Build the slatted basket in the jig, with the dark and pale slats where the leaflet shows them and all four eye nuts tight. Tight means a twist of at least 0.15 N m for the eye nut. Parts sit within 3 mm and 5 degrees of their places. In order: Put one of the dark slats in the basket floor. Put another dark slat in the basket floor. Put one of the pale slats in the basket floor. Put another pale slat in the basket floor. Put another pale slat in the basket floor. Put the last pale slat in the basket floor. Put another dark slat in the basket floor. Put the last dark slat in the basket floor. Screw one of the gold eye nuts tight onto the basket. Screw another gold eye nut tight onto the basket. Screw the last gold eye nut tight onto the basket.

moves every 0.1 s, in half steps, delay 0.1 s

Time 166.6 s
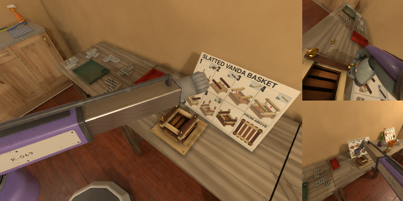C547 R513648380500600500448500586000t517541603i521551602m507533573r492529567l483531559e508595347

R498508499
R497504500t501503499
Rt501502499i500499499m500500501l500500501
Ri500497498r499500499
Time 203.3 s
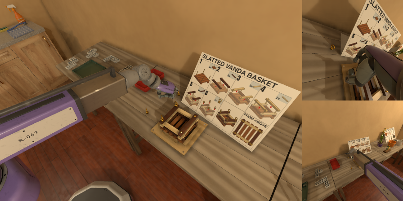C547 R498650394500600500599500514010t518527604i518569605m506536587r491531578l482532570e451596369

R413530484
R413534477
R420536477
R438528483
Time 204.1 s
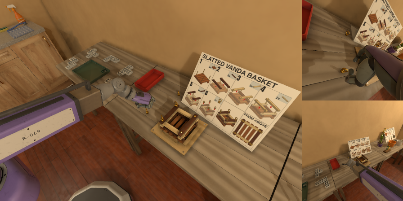C547 R471661389500600500599500515010t518527604i518568605m506536587r491531578l482532570e429604363

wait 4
R501498498
hold
hold
R501502498
R498518499501502498500
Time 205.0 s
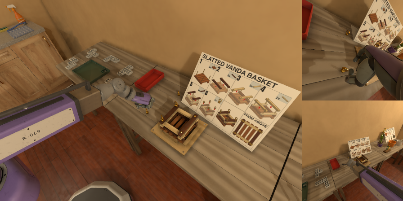C547 R471661389500600500599500515010t518527604i518568605m506536587r491531578l482532570e429604363

R496534499501504498500
R497540500
R500540500t500501500i500498500
R500536497t500504500i500495500
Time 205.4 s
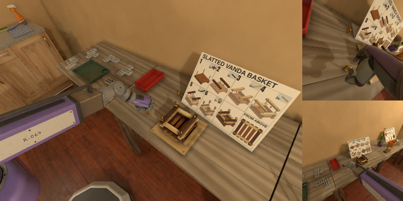C547 R471668389501600500599499513010t518527604i518568605m506536587r491531578l482532570e429611363

R500532497t500504500
R500520497t500504500i501495499
Ri501496499
Rt500502500
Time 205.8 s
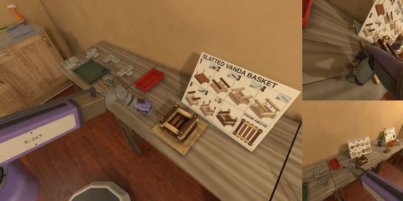C547 R471674389501600500599499514003t518531604i518563605m506536587r491531578l482532570e429615363

Rt500502500
Rt500503500i500498500
Rt500503500i500495499
Rt500504500
Ri501495498
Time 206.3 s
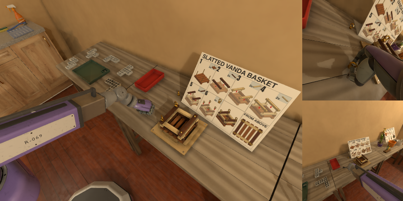C547 R471674389501600500599499513000t517536605i519557604m506536587r491531578l482532570e429615363

Rt500503500i501495499
Rt500500499i500499499
Rt500502498i500497498m500499498r500499498l501500499
Rt501503498i501497498m500498496r500499496l502499496
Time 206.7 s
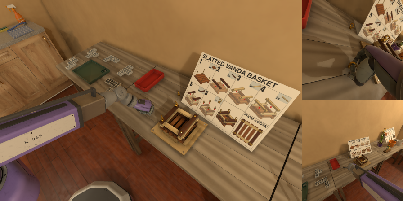C547 R471674389501600500599499513000t518538604i520554603m506536587r491531578l482532570e429615363

Rm500498496
Rt500503499i500497499m500498496r500499496l502499496
Rt500502499i500498499m500498496r500499496l501499496
Rm500498496r500499496
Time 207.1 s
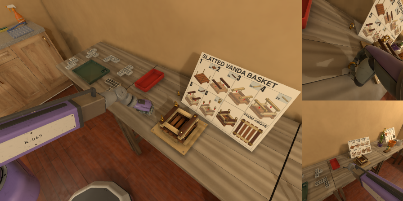C547 R471674389501600500599499513000t518540603i520552602m506533581r491530574l483531565e429615363

Rm500500497r500499496l500500498
R501492498r500500497
R501482498m500501499l500501501
R501470498
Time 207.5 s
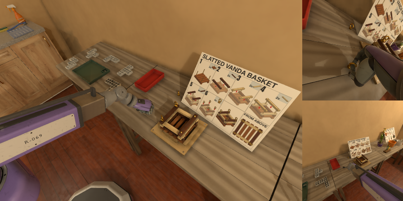C547 R471673389501600500599499513000t518541603i520551601m506533578r492529571l483531562e429614363

R502458497
R502456497
R501462496
R500474497
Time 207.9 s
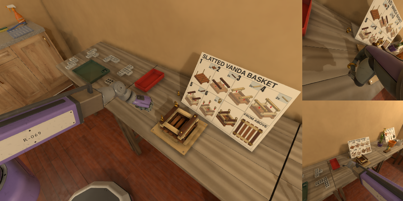C547 R471665389501600500599499513000t518541603i520551601m507534578r492530571l483531563e429608363

hold
Ri500499500
hold
hold
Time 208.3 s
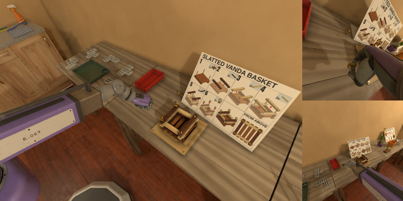C547 R471663389501600500599499513000t518541603i520551601m507534578r492530571l483531563e429606362

Rt500502500 B504495500
B511484500
B519474500
B521471500
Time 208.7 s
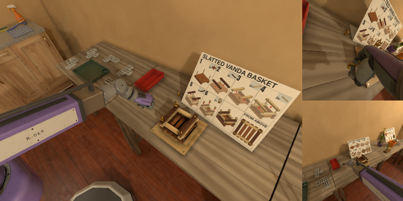C547 R476663389501600500599499513000t517541604i520551602m507534578r492530571l483531563e432606363

B516478500
hold
hold
R494494498500498500500
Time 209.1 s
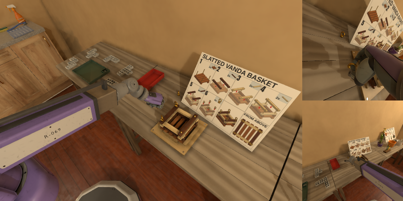C547 R485663389501600500599499513000t518541604i520551602m507534578r492530571l483531563e443605363

R505492494500490500500
R513486485500480500500
R517474473500468500500
R523464465500458500500
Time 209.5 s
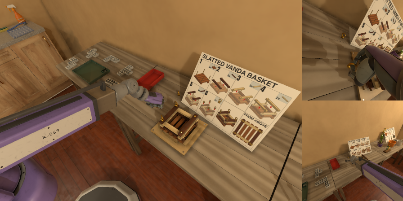C547 R488660387500600500596500528000t518541604i520551602m507534578r492530571l483531563e446603357

R528456454500448500500
R534452446502440501500
R538452444500434500500m500500499r500500498l501500500
R541454446500432500500t500502499i500498499m500500498r500500497
